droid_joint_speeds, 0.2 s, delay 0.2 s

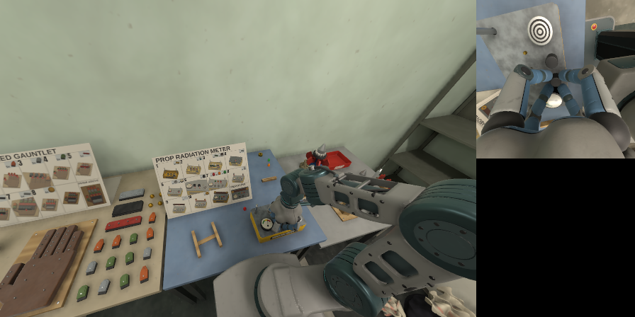R joints 99 -115 -7 139 0 47 -111, 264 -100 93, 0 0 -100, -59 81 0, 21, tips 0 -21 157, 21 0 157, 0 19 157, -19 0 157. Torso joints 591. Base. Camera 20 142 724, 71 -19 -68, -25 -97 0

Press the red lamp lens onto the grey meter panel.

[-0.02, 0.02, -0.25, -0.25, 0.00, 0.50, 0.14, 0.81, 0.000, -0.005, 0.001, 0.005, 0.000, 0.000, 0.000, 0.021, 0.000, -0.020, 0.000, 0.000, 0.000, 0.000, 0.000, 0.00]
